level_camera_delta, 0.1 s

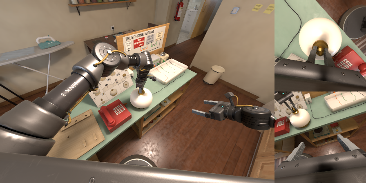R 382 475 295, -42 64 64, 84 0 55, 110. L 33 546 492, 0 100 1, -39 1 -92, 24. Base. Head 5 49. Camera 703, 0 75 66, 100 0 0

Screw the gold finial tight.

R500500500 L500499501500549500514 B500500500
